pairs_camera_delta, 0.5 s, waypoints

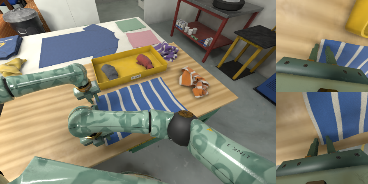R -145 207 519, 8 58 81, 91 -37 17, 24. L -238 47 650, 8 59 80, 91 -37 18, 24. Base. Head 10 52. Camera 1406, 0 -62 -79

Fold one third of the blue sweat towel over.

R: position x=-1 y=+2 z=+6 rotation rx=-0.9 ry=-1.3 rz=+1.6 | L: position x=+0 y=+1 z=+1 rotation rx=+0.5 ry=-0.3 rz=-0.4
